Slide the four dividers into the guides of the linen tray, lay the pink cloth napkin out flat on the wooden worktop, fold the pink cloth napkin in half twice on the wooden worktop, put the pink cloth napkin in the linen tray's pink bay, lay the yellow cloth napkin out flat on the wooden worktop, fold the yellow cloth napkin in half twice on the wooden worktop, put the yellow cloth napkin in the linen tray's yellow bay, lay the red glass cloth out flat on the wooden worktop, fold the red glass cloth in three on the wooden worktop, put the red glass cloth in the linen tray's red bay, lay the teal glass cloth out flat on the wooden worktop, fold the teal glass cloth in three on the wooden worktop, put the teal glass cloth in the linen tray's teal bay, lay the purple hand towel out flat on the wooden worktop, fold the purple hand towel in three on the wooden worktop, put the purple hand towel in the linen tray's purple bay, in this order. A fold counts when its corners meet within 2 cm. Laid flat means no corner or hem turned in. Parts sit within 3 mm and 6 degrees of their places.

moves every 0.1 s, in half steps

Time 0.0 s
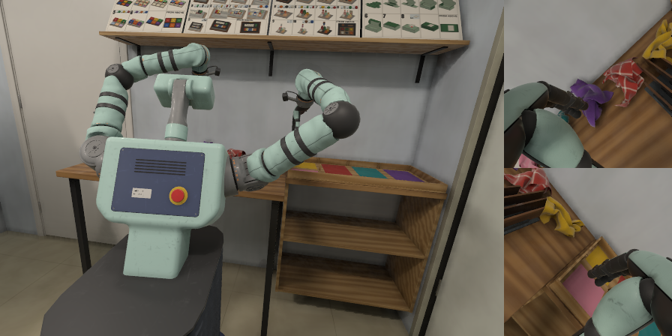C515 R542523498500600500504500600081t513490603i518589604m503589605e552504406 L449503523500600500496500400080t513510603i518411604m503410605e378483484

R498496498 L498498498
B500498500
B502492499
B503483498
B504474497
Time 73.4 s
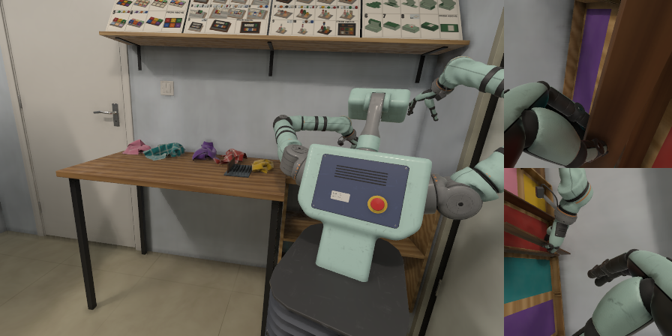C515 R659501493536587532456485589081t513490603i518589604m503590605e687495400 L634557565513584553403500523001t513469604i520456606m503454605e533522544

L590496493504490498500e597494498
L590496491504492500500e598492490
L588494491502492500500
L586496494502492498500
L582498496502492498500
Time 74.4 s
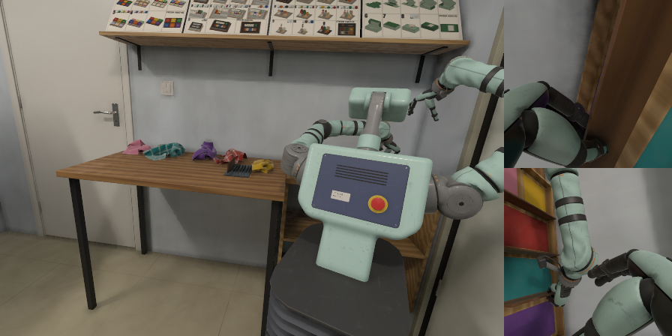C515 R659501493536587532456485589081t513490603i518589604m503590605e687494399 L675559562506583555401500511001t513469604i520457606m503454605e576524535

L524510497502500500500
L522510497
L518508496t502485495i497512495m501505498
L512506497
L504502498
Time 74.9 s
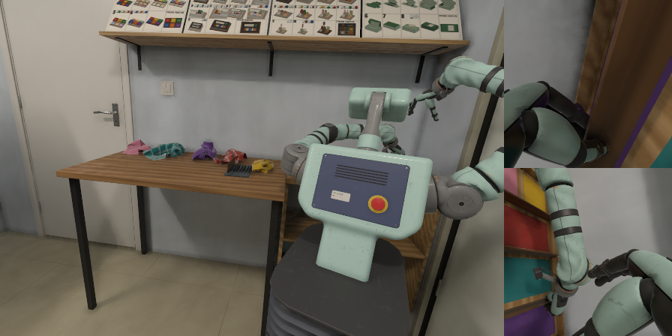C515 R659501493536587532456485589081t513490603i518589604m503590605e687494399 L681562561506583555401500511001t513469605i519457606m503454605e583527532

hold
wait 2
L498496498
L498496498500500498500
L498498498
L496500498500500496500
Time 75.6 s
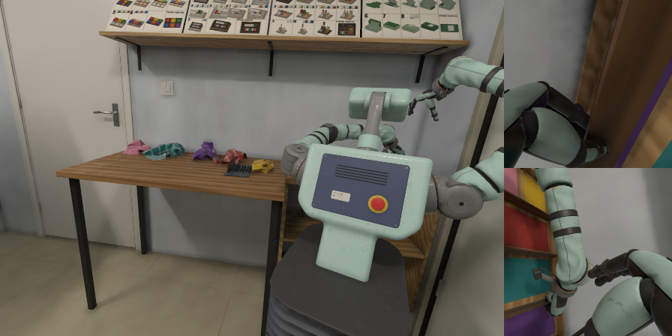C515 R659501493536587532456485589081t513490603i518589604m503590605e687494399 L682563562507583555401501511001t513469605i519457606m503454605e583528532

L496502498499498494500
L496502498501498492500
L498502498501500492500
L498502498499500492500
L498502498499498492500
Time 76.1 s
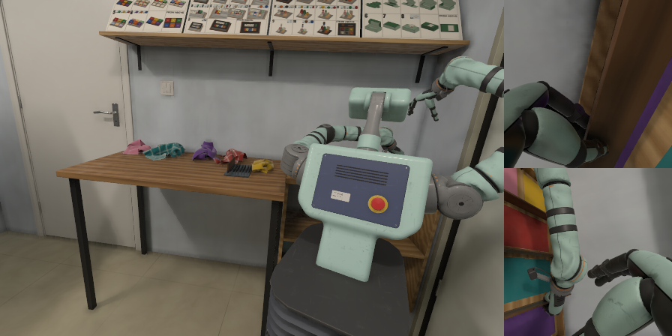C515 R659501493536587532456485589081t513490603i518589604m503590605e687494399 L682564562512582555401508510001t513469605i519457606m503454605e580528534

L496502497499498494500e498502502
L496500498500500496500e498500500
L496498498
L498498498500500498500
L498498498
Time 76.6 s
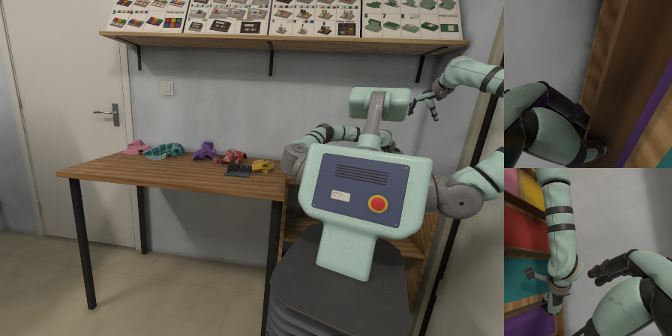C515 R659501493536587532456485589081t513490603i518589604m503590605e687494399 L682565562515582555401511509001t513469605i519457606m503454605e579528534

hold
hold
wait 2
L494496499
hold
hold
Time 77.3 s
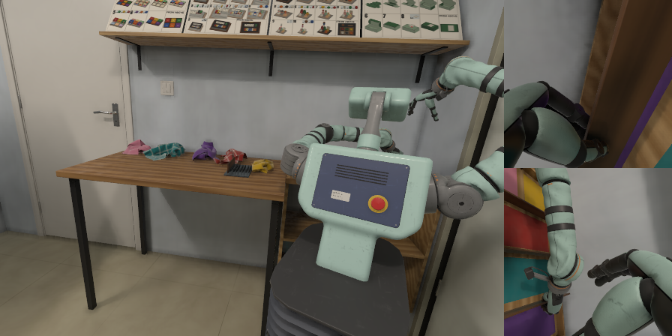C515 R659501493536587532456485589081t513490603i518589604m503590605e687494399 L682565562515582555401511509001t513469605i519457606m503454605e579528535

hold
hold
L496496497502498500500
L496498497
L498500498
L498504498
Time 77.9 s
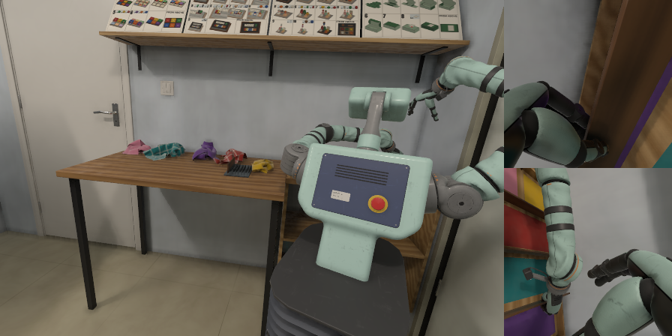C515 R659501493536587532456485589081t513490603i518589604m503590605e687494399 L682566561514582556401511508001t513469605i519457606m503454605e579528534

L496504498
L496502498
hold
hold
hold
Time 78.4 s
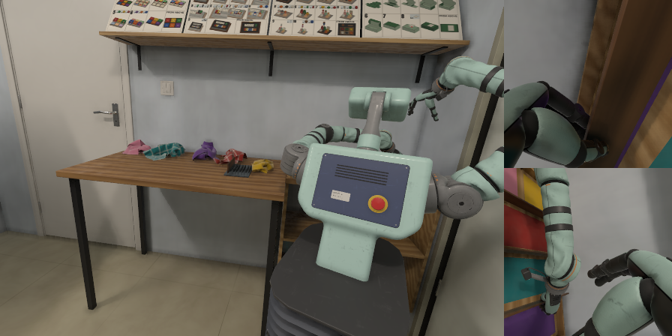C515 R659501493536587532456485589081t513490603i518589604m503590605e687494399 L682567561514582556401511508001t513469605i519457606m503454605e579529535

L498498498
L498500498
L498502498
L498504496
L496506497
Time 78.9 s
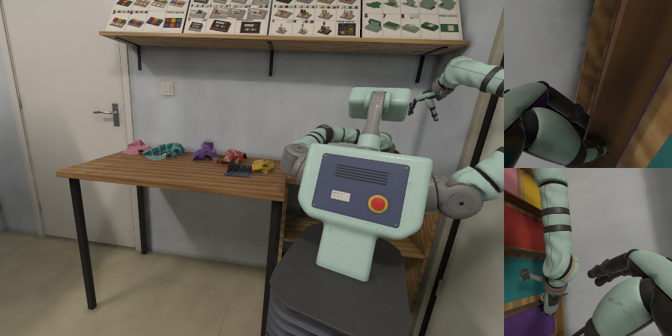C515 R659501493536587532456485589081t513490603i518589604m503590605e687494399 L682568561514582556401511508001t513469605i519457606m503454605e579529535

L496506498t503484494i497511496
L498504498
L498504496
L496506497i499510496
L496506498
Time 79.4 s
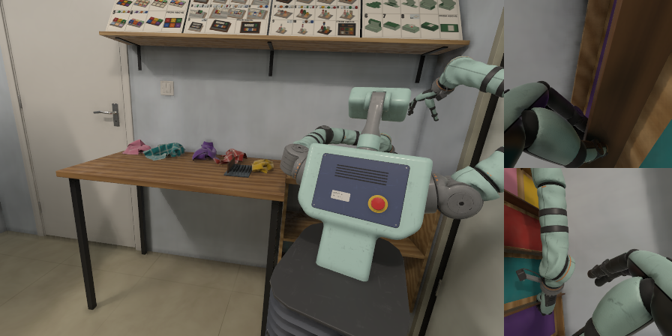C515 R659501493536587532456485589081t513490603i518589604m503590605e687494399 L682571561514582556401511509001t512470605i517457606m504455605e579530535

L498506498
L498506496
L496506497
L496496498t504483494i500508497
L498492498
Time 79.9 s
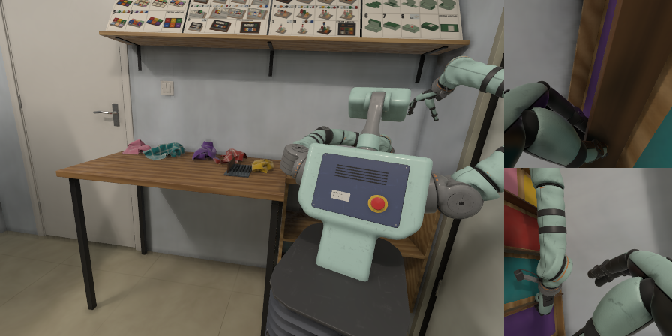C515 R659501493536587532456485589081t513490603i518589604m503590605e687494399 L682572561514582556401511508001t512470605i518457606m504455605e579531535

hold
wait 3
Lt504484494m500503498
Lt502493498i499503499m500501499
Lt500501500i500499500m500499500
Lt500501500
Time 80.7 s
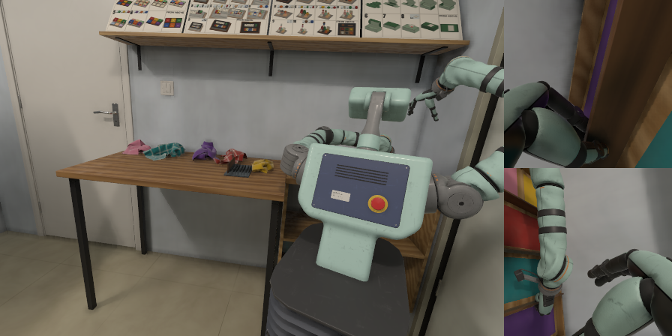C515 R659501493536587532456485589081t513490603i518589604m503590605e687494399 L682572561514582556401511508003t512471605i518457606m503455605e579531535

Lt500501500i500498501m500498500
Lt500501500i500497501m500497500
Li500496501
Lt500501499
Lt501500499i500496500
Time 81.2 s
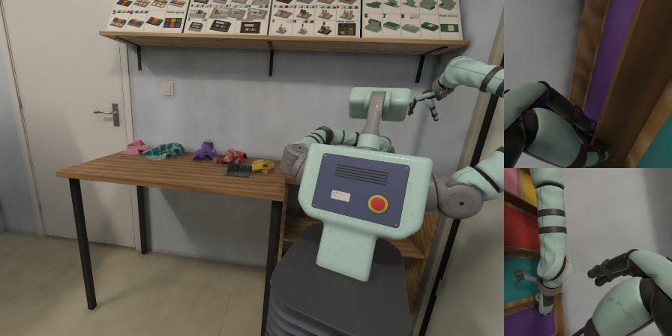C515 R659501493536587532456485589081t513490603i518589604m503590605e687494399 L682572561514582556401511509007t512474605i518456606m503452605e579531535

Lt501498499i500492500
Lt501497500
Lt500503500i500492499m500494500
L496494498
hold
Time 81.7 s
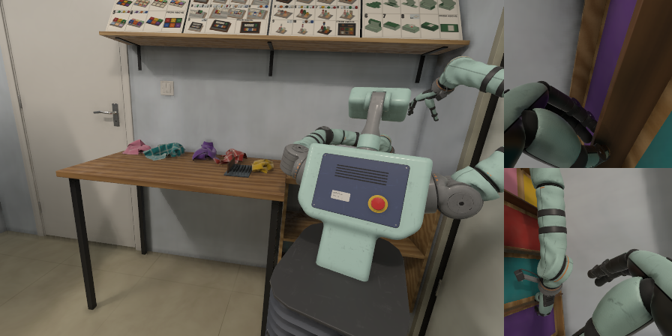C515 R659501493536587532456485589081t513490603i518589604m503590605e687494399 L682572561514582556401511509015t512474604i518447606m503447605e579531535

hold
L498482498
L498462498
L496450498
L494450497
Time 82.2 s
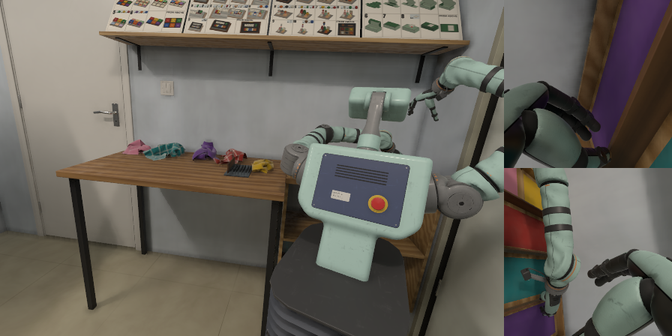C515 R659501493536587532456485589081t513490603i518589604m503590605e687494399 L682565561514582556401511509018t512476604i518445606m503446605e579528535

L483456490
L470462483
L464464482
L464468484
L470472487
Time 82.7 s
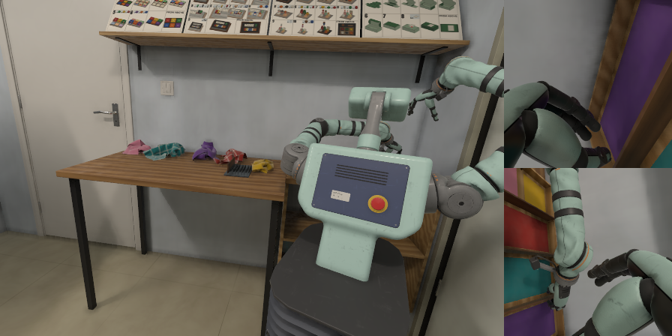C515 R659501493536587532456485589081t513490603i518589604m503590605e687494399 L675556558514581556401512509018t512476604i518445606m503446605e572522536

L478478488
L487486492
hold
hold
hold
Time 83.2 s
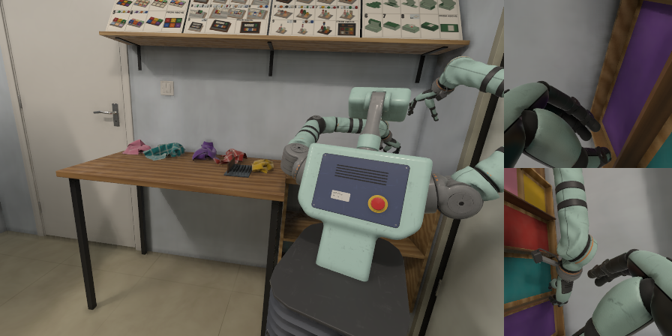C515 R659501493536587532456485589081t513490603i518589604m503590605e687494399 L672553556514582556401511509018t512476604i518445606m503446605e569520537

B499503506
B497508520
B494515536
B492521550
B490525560
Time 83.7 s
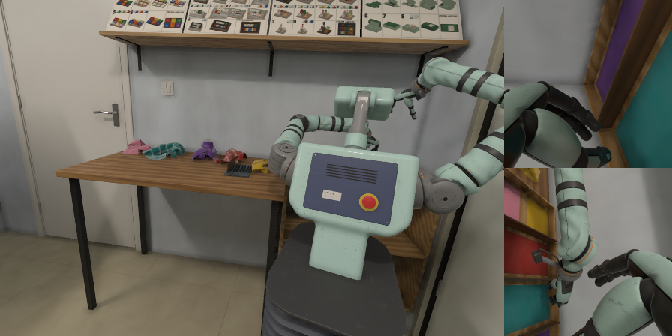C515 R640501504532587537445485582081t513490603i518589604m503590605e681494412 L645553569507582557401511496018t512476604i518445606m503446605e550520537

B489526564
B490526563
B491523557
B492519546
B495513532
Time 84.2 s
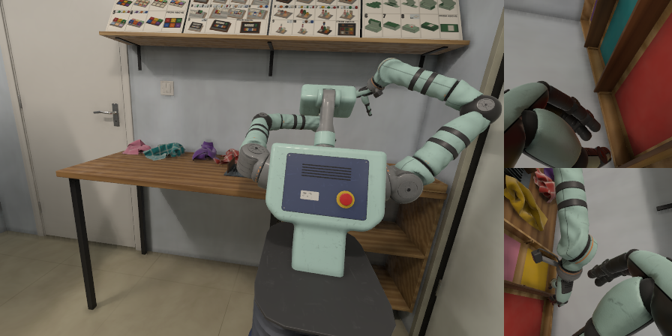C515 R605501517524587542430486569081t513490603i518589604m503590605e664494437 L597553581495582557404512476018t512476604i518445606m503446605e509520530

B498506515
hold
hold
hold
hold
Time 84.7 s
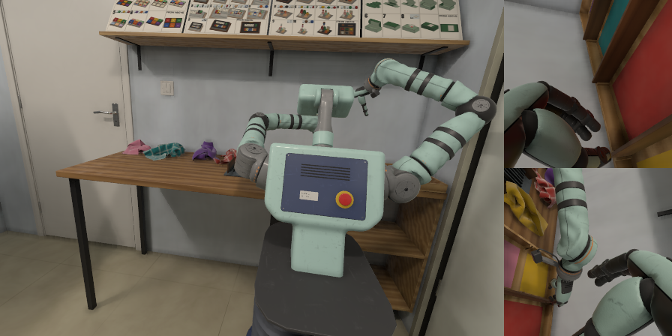C515 R604501518523587543429485568081t513490603i518589604m503590605e662494439 L595553582494582557404511474018t512476604i518445606m503446605e504520528

hold
hold
hold
L473498493498502500500
L444498487498504500500
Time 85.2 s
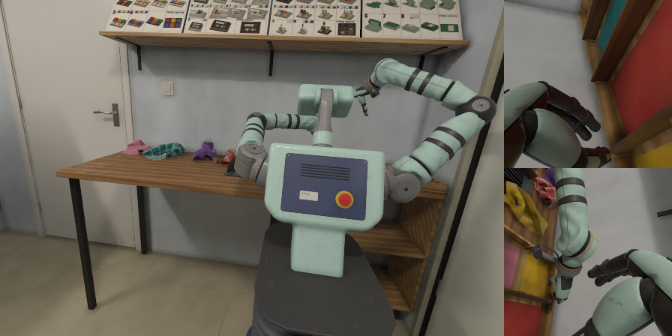C515 R604501518523587543429485568081t513490603i518589604m503590605e662494439 L592553582494582557404511475018t512476604i518445606m503446605e502520529

L421500483496508500500
L409502481494510503500
L401502478492510503500
L398502476492510503500m500499500
L398502476492510503500e408504473
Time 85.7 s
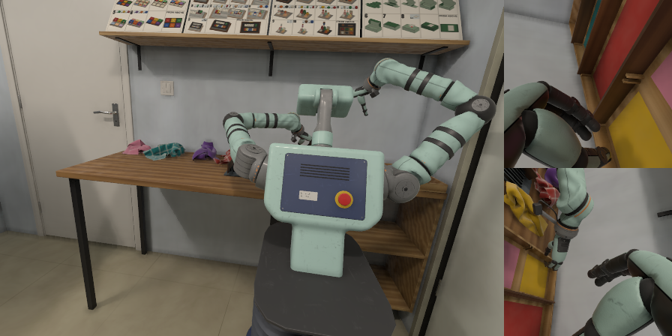C515 R604501518523587543429485568081t513490603i518589604m503590605e662494439 L568554576498584554402509483018t512476604i518445606m503445605e477521526

L398500476492510503500
L398500476492510503500
L398504476493510505500t500501500
L399502478493510505500
L399500478492510503500
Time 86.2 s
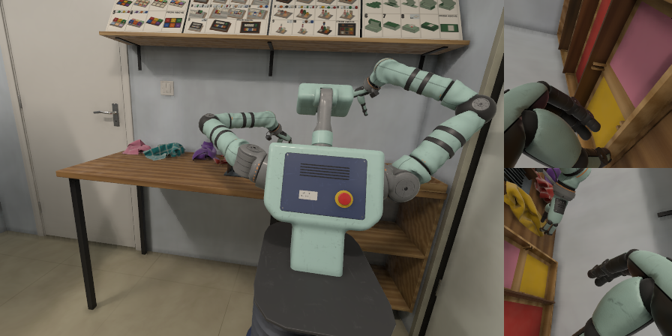C515 R604501518523587543429485568081t513490603i518589604m503590605e662494439 L538556570501587549400505493019t512477604i518445606m503445605e453523514

L398498476492510503500
L398500474492510503500i500499499
L398500476492510503500
L397500478492510503500i500499500
L397500478492510503500
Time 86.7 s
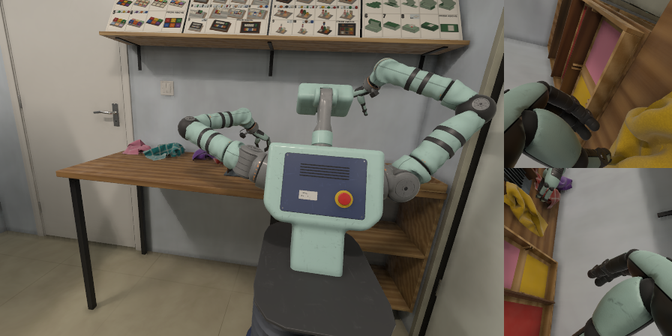C515 R603501517523587543429485568081t513490603i518589604m503590605e662494439 L513556564503590544400503501020t512477604i518445605m503445605e437526497

L398500476493510505500m500499500
L400502476493510505500
L403506477492510503500
L413510480494510503500
L426514485496506502500
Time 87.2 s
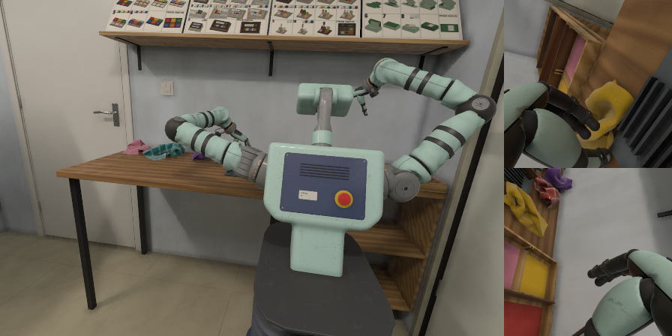C515 R603501517523587543429485568081t513490603i518589604m503590605e662494439 L485559558505592539401501511020t512477604i518444605m503444605e429526482

L442522489
L459526491
L469524492
L477518493
L489508495
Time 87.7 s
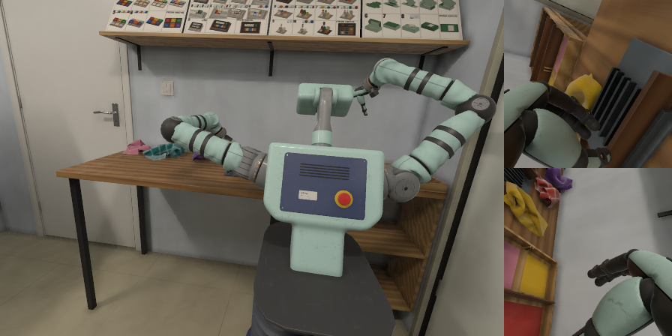C515 R603501518523587543429485568081t513490603i518589604m503590605e662494439 L475566556505592538401501511020t512477604i518444605m503444605e428525476

L498500498
hold
L502496498500502500500
hold
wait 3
L502498498
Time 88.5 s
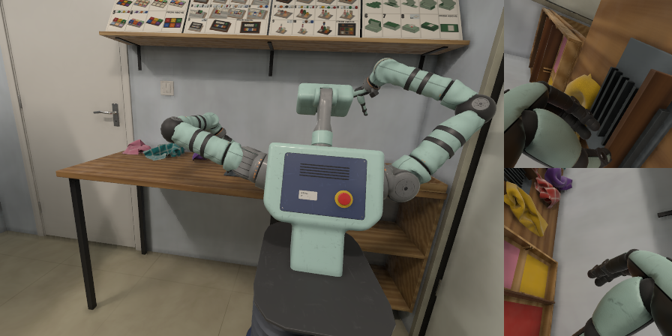C515 R603501518523587543429485568081t513490603i518589604m503590605e662494439 L475566556505592538401501512020t512477604i518444605m503444605e428526476

L504498498
hold
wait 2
L500498498
L500504498
L500508496
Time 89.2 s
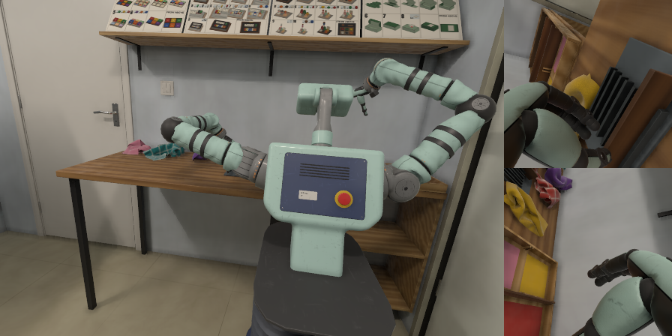C515 R603501518523587543429485568081t513490603i518589604m503590605e662494439 L475567556505592538401501512020t512477604i518444605m503444605e428526476

L500508496
L500506496
L502506498
L502508498
L502508498
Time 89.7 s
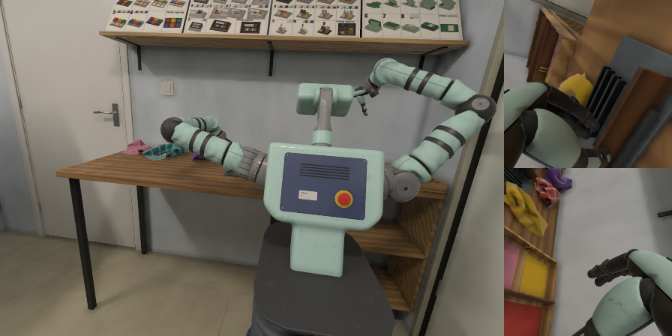C515 R603501518523587543429485568081t513490603i518589604m503590605e662494439 L475570556505592538401501512020t512477604i518444605m503444605e427526476

L502508496
L502508496
L500508498
L500508498
L502504498
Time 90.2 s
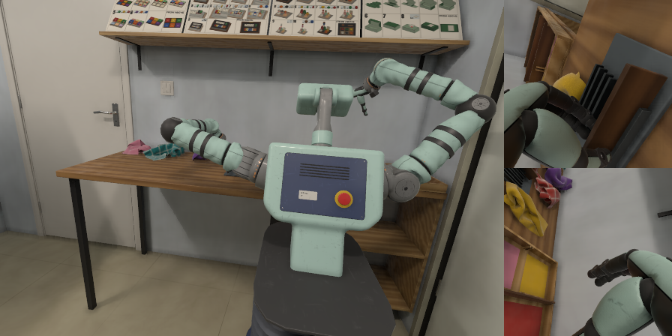C515 R603501518523587543429485568081t513490603i518589604m503590605e662494439 L475573556505592538401501512020t512477604i518444605m503444605e427526476

L502500498
hold
hold
Lt500498500i500503500m500503500
Lt500496500i500505500m500505500
Li500506500m500505500
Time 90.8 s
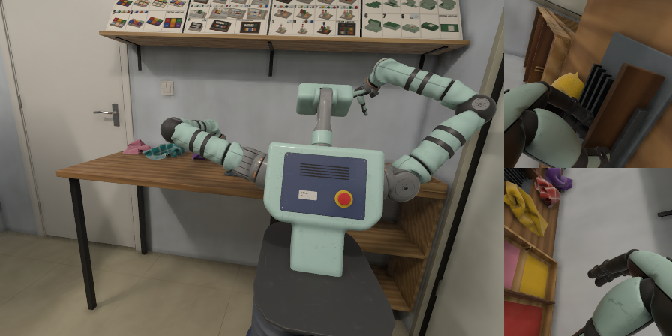C515 R603501518523587543429485568081t513490603i518589604m503590605e662494439 L475573556505592538401501512016t512475604i518447606m503446605e427526476

Lt500496500i500506500m500505500
Lt500496500i500506500m500505500
Li500506500m500505500
Lt500496500i500506500m500505500
Lt500496500m500505500
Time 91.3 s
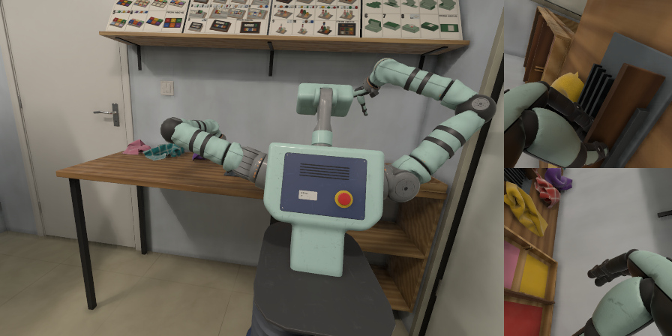C515 R603501518523587543429485568081t513490603i518589604m503590605e662494439 L475573556505592538401501512004t512471604i518454606m503454605e427526476

Lt501498499m500501499
Lt501493497i499506497m500501498
Lt502487495i499509496m500502498
Lt501486495i499509496m500503499
Li500510496
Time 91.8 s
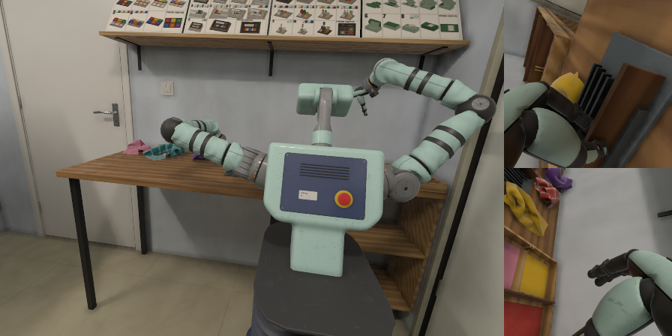C515 R603501518523587543429485568081t513490603i518589604m503590605e662494439 L475573556505592538401501512002t513470604i517456606m503455605e427526476

L500494498
L500486498i499510496
L502476498
L503468496
L503464496
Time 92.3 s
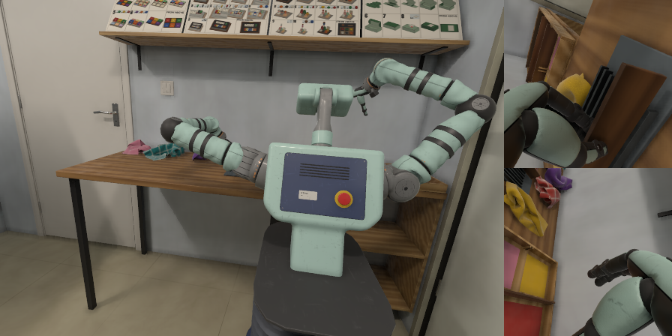C515 R603501518523587543429485568081t513490603i518589604m503590605e662494439 L475570556505592538401501512001t513469604i518456606m503455605e427526476

L510458497
L516454498
L522456499500498500500
L531460502500494500500
L543470505500484500500
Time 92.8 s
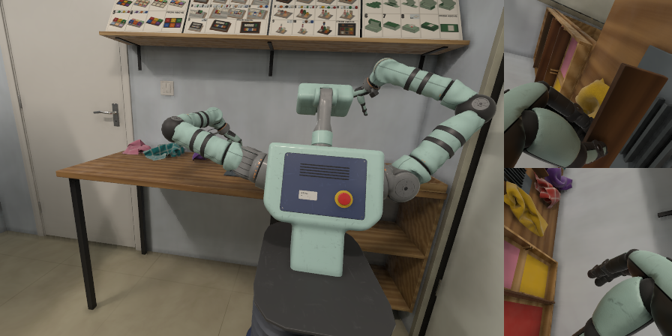C515 R603501518523587543429485568081t513490603i518589604m503590605e662494439 L480559556504593538400500510001t512469604i518456606m503455605e428525478

L555482507500474500500
L564490510500468500500
L568492514502466498500
L570494516502466498500
L570496516502468500500
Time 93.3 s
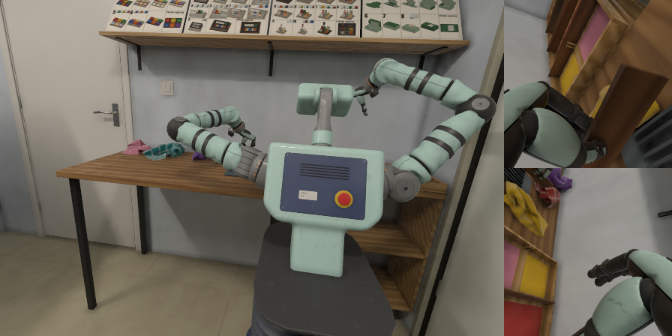C515 R603501518523587543429485568081t513490603i518589604m503590605e662494439 L497557560493593537402501481001t512469604i518456606m503455605e431526486

L570496516502468500500
L570496514502466500500m501504498e533498560
L570498514502466500500
L570498514502468500500
L570496514502468500500
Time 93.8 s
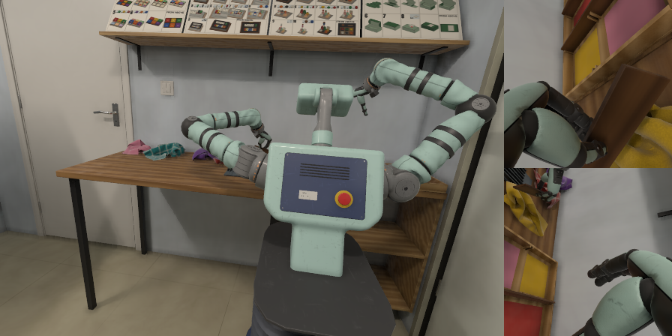C515 R603501518523587543429485568081t513490603i518589604m503590605e662494439 L515557564482593533413501451001t512469604i518456606m504455605e440526502

L570494514502466500500
L570494512502466500500
L570494512502466500500
L568494514502468500500
L568494516502468500500
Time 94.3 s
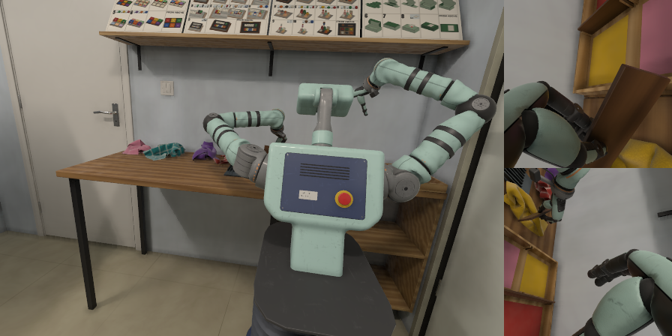C515 R604501518523587543429485568081t513490603i518589604m503590605e662494439 L534556569473592527432501426001t512469604i518456606m504455605e459522518

L568496516500466500500
L570496516500466500500
L570498516502468500500
L566498516502468500500
L564498516502466500500
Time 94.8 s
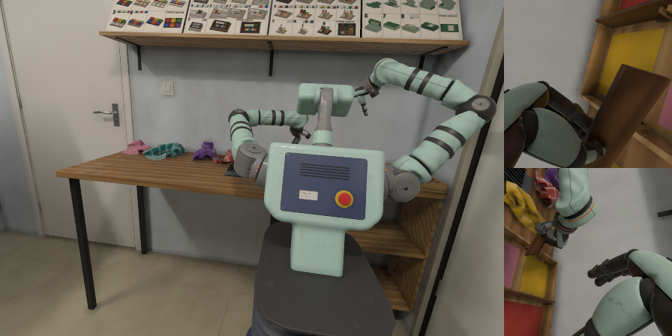C515 R604501518523587543429485568081t513490603i518589604m503590605e662494439 L553555573466593517459502409001t512469604i518456606m504455605e485517526

L566498516502466500500
L562498513502468500500t503488496
L556500509502470500500
L541506507500482500500
L529510505500494500500
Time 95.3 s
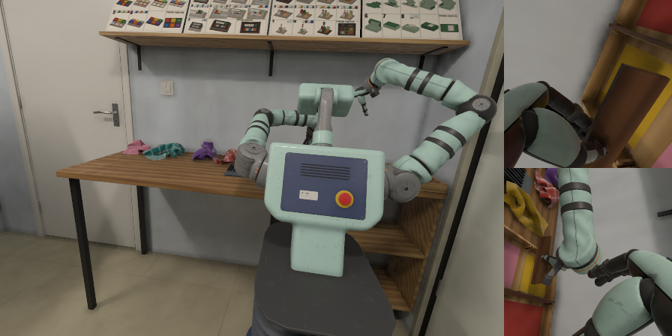C515 R604501517523587543429485568081t513490603i518589604m503590605e662494439 L570556577463593507485502401001t512470604i518456606m504455605e511515526

L519514504
L514514500
L512510499
L510508499
hold
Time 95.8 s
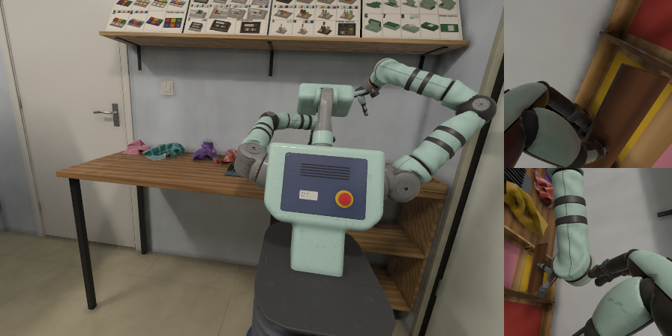C515 R604501517523587543429485568081t513490603i518589604m503590605e662494439 L575560578463593507486502401001t512470604i518456606m504455605e516518526

hold
L498496498
hold
hold
L498498498502500502500
L498498498504498502500
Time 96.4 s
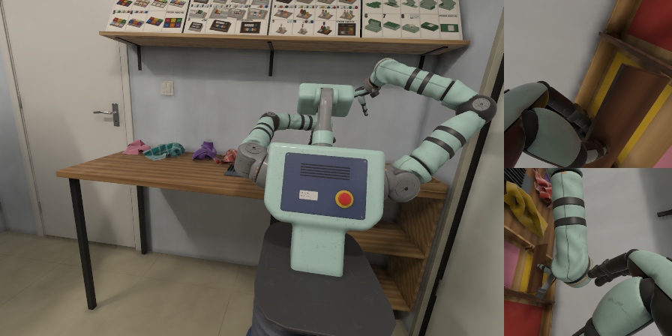C515 R604501518523587543429485568081t513490603i518589604m503590605e662494439 L575561578462592508486503401001t513470604i518456606m504455605e516518526

L496500498506498501500
L496500498508498501500
L496500498508498501500
L496500497508498503500
L496500497508498503500
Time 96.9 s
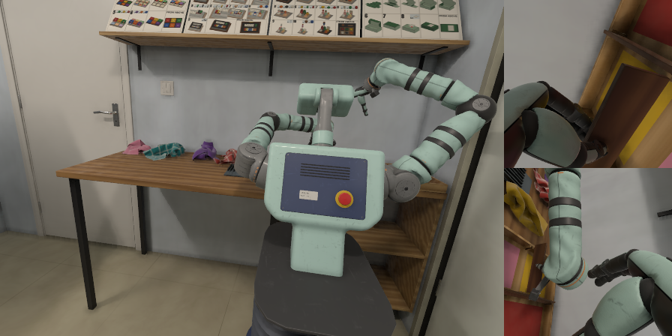C515 R604501518523587543429485568081t513490603i518589604m503590605e662494439 L574561578460591514488510401001t513470604i518456606m504455605e516518526

L496498498508498501500
L498502498
L500506498
L500506498
L498506498
